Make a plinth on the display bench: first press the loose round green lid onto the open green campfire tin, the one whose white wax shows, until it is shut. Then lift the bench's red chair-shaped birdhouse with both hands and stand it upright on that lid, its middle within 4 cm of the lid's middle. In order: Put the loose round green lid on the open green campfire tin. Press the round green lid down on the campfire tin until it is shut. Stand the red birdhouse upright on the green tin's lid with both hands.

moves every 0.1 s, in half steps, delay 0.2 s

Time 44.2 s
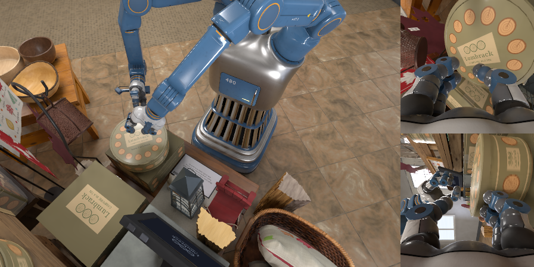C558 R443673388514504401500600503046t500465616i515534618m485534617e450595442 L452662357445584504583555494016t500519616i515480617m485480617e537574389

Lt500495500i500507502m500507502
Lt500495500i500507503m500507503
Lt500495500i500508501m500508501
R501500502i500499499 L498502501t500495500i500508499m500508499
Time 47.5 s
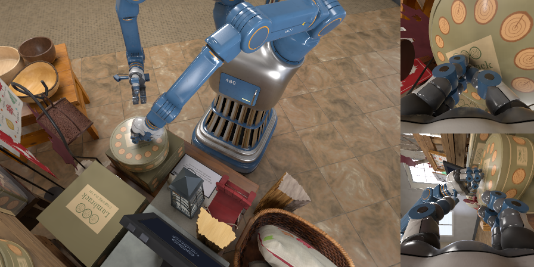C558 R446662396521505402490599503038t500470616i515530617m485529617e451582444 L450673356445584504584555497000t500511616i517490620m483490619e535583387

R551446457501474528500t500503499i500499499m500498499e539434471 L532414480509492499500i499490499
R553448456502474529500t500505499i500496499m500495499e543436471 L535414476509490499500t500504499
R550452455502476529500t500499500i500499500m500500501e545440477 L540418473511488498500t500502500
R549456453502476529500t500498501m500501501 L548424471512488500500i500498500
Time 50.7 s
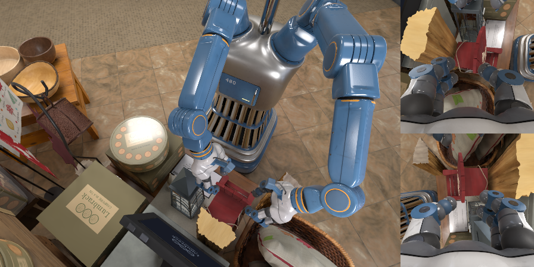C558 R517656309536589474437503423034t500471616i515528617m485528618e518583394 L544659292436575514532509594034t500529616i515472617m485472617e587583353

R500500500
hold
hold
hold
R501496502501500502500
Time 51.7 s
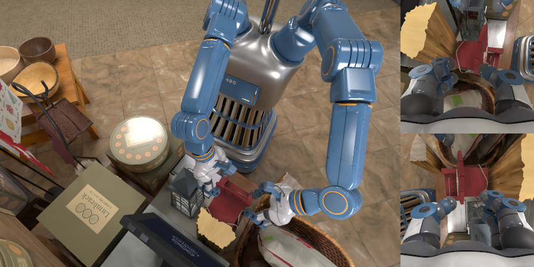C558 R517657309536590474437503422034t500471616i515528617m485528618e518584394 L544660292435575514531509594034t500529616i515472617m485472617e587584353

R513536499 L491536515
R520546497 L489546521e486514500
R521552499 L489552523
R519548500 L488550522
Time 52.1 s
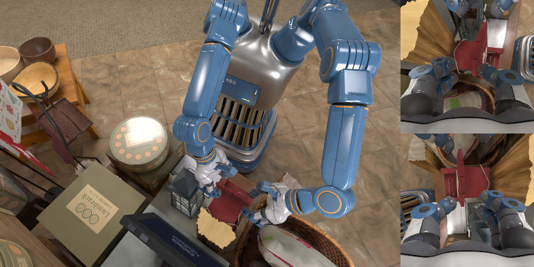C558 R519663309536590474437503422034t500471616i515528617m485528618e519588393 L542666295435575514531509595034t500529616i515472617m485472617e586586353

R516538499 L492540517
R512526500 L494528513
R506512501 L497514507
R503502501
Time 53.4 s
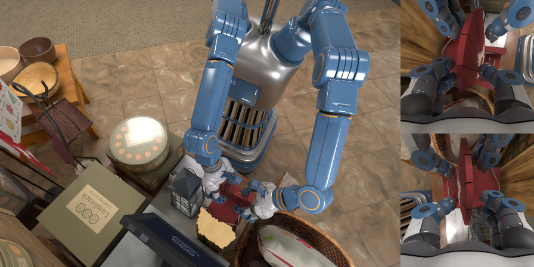C558 R523673309536590474437503422034t500471616i515528617m485528618e520594392 L540677299435575514531509595034t500529616i515472617m485472617e584589353

L501500502
Rt500505500i500495500m500495500 Lt500495500i500505500m500505500
hold
Rt500505500i500495500m500494500 Lt500495500i500505500m500505500
Rt500506500i500495500m500494500 Lt500495500i500505500m500505500
Rt500505500i500495500m500494500 Lt500495500i500505500m500505500
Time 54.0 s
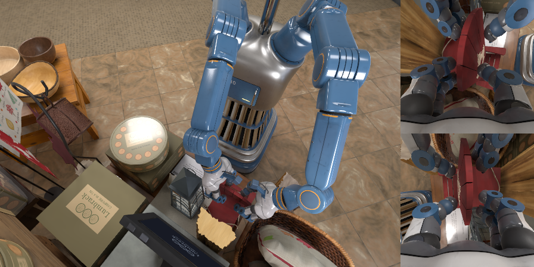C558 R523673309536590474437503422027t500475616i515525617m485525618e520594392 L540676299435575514531509594027t500526616i515475618m485476618e584589353

Rt500506500i500495500m500494500 Lt500495500i500505500m500505500
Rt500506500i500495500m500494500 Lt500495500i500506500m500506500
Rt500506500i500494500m500494500 Lt500495500i500506500m500506500
Rt500506500i500494500m500492502 Lt500495500i500506500m500506500
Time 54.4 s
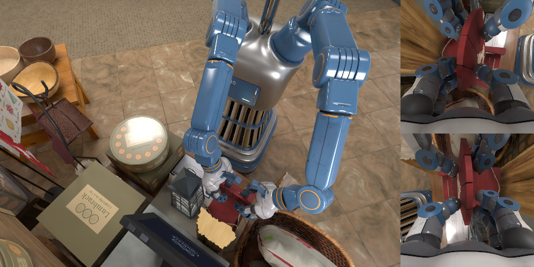C558 R523673309536590474437503422017t500480616i515520618m485519618e520594392 L540676299435575514531509594018t500521616i515480618m485480618e584589353

Rt500503500i500494501m500492502 Lt500495500i500507502m500507502
Rt500500499i500493502m500491500 Lt500499500i500507502m500507502
Ri500492501 Li500508500m500508500
Ri500492500m500497499 Li500508498m500508498
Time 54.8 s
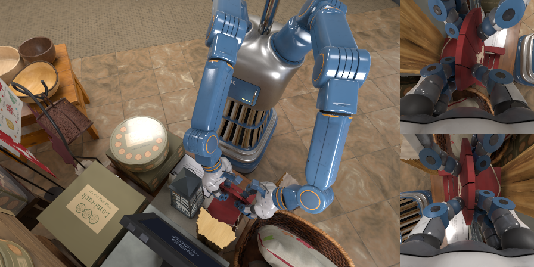C558 R524673309536590474437503422006t500485617i515515619m485513621e520594392 L540676299435575514531509594007t500516616i515486620m485486620e584589353

Ri500493498 Lt500495497i500505497m500505497
Rt500508496i500494496m500493497 Lt500487492i500509494m500509494
Rt500515491i500489492m500487493 Lt500481487i500514490m500514490
Rt500520486i500485489m500482489 Lt500480487i500515490m500516490
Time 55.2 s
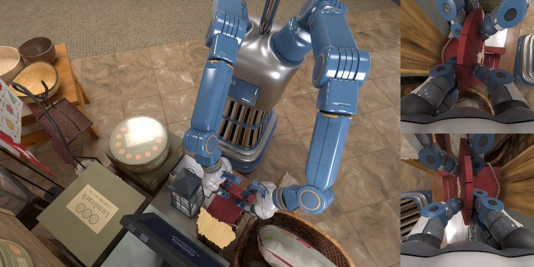C558 R523673309536590474437503422005t500483616i515510620m485511621e520594392 L540677299435575514532509594004t500517616i515490620m485490620e584589353

R501494502t500519487 L500492500t500482488
R499484503t500517488 L502484499m500516490
R498468501 L502468499i500516490m500517489
R498450501 L502452499
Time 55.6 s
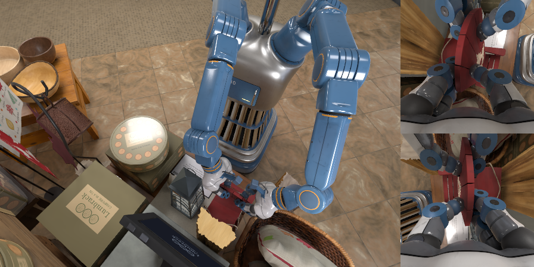C558 R524673309536590474437503422001t500486615i515510620m485510620e520593392 L540676299436575515532509594002t500514615i515490620m485489620e584588353

R499440503 L503442501
R501436502 L501438502
R501446502 L500448500
R500462500 L498462501t500486490i500518488m500519488
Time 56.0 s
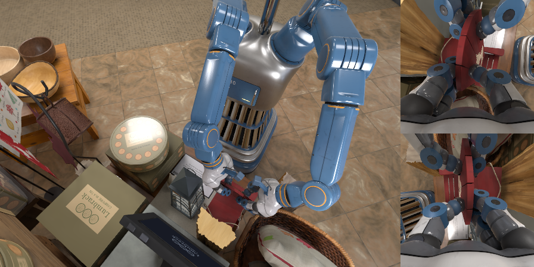C558 R523663309536590474437502422001t500487614i516511620m485510621e521585394 L540666299436575514532509594001t500512614i516489620m485488620e585580355

R501480502 L498480501
R501490502t500514490i500483489m500480488 L500490500
hold
hold
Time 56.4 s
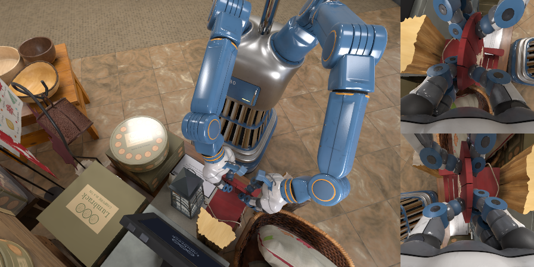C558 R523656309536590474437502422001t500487614i515511620m485511621e521582394 L540659299436575515532509594001t500512614i515489620m485488620e585576356

hold
hold
hold
hold
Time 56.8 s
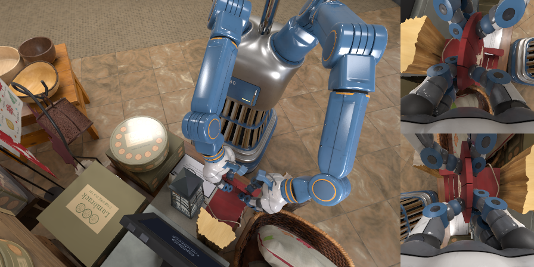C558 R523656309536590474437502422001t500487614i515511620m485510621e521582394 L540659299436575515532509594001t500512614i515489620m485488620e585576356

hold
hold
R501488502 L501486502
R502472503e508482505 L501472502t500487491m500520487
R503448505e512468509 L502448503
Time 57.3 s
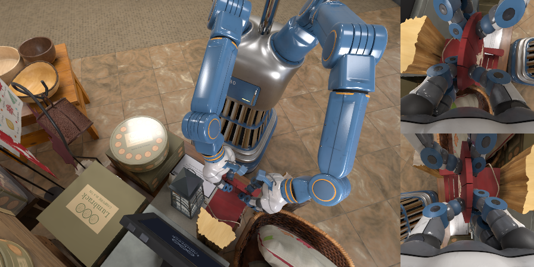C558 R523656309536590474437503422001t500487614i515511620m485511621e521582394 L540659299436575515532509594001t500512614i515489620m485488620e585576356

R503428505e511460514 L503426505
R503408505 L503408505
R504398507 L503396505e501444528
R504392507 L504390507
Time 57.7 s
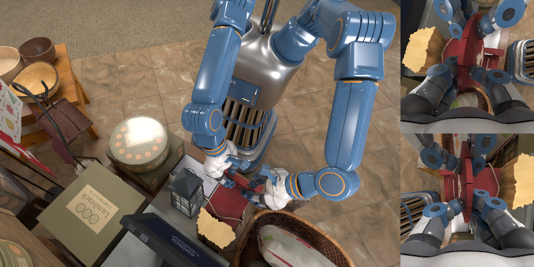C558 R524644309536590474437502422001t500487614i515511620m485510621e523574397 L540647300436575514532509594001t500512614i515489620m485488620e586566359

R504392507 L504390507
R504392507 L504390507
R501392509500502500500 L500392507
R489396516t500514491m500479487 L488394515500502500500
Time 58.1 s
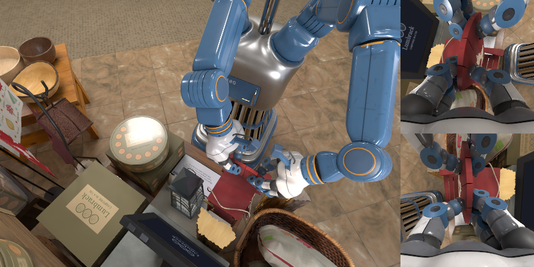C558 R525621311536590474437502422001t500487614i515511620m485510621e523566400 L541624301436575514532509594001t500512614i515489620m485488620e588555366

R472404527500502500500 L471402525
R449426539500504500500 L445424536500504500500
R429450549500506500500 L424448545500506500500t500488492i499519488
R416474554501508497500e480448540 L413474549500508500500e460484527
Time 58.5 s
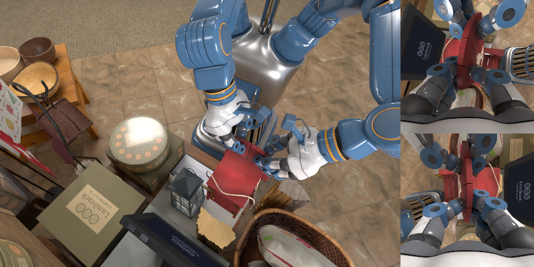C558 R520599315535590473436502423001t500487614i515511620m485510621e519557405 L537602305436575515533509594001t500512614i516489620m485488620e587547372

R413492556501508497500 L408490552498508501500e456490525
R411500557500508500500 L406498553501508502500e459496521
R411500557501508502500 L408500552501508502500e459500518
R410500556501508502500 L405498552498506501500e457502517
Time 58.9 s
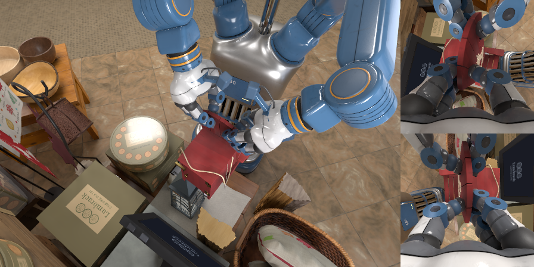C558 R502595326534589471431503427001t500487614i515511620m485510621e514547414 L517598315437575519539509592001t500512614i515489620m485488620e578545377

R410500556500508500500 L405500552498506501500e455508518
R410500556500508500500 L408498552500508500500e453512515
R411500557500508500500 L408498552500508500500m500521486e450516514
R411500557500508500500 L408500552499506503500e449520513
